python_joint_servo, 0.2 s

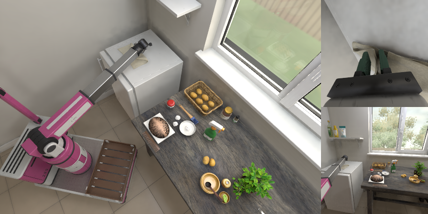R joints -62 96 225 247 38 -84 17, 333 972 33, -45 45 -77, 54 -55 -64, 24. Camera 771 -252 1200, -9 49 -87, 98 18 0
arm.servo_j([-1.078, 1.675, 0.225, 0.247, 0.665, -1.464, 0.299])
arm.gripper.move(0.024)

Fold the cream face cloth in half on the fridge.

arm.servo_j([-1.082, 1.673, 0.226, 0.247, 0.670, -1.455, 0.298])
arm.gripper.move(0.020)
